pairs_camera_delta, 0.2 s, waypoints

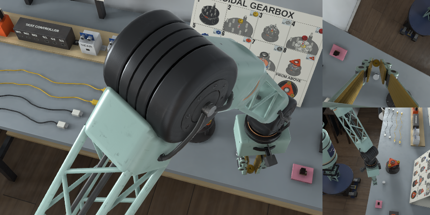R 257 168 1193, 6 51 86, -100 8 3, 24. Camera 1204, -6 -51 -86

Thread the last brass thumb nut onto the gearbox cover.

position x=-26 y=-32 z=-10 rotation rx=-1.4 ry=-10.4 rz=-16.4 grip=-12
